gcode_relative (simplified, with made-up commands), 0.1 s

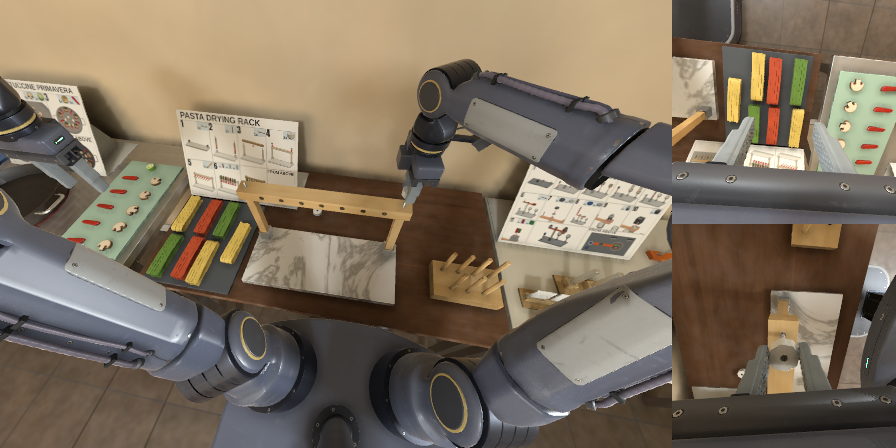R 428 -92 318, 0 1 -100, -99 -13 0, 31. L 298 558 373, -1 0 -100, 0 100 0, 62. Base. Camera 42 12 731, 55 9 -83, 16 -99 0

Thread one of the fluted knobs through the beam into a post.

T1 G91 G1 X0.2 Y-0.1 Z-2.8 A0.0 B0.0 C0.0 S19.2
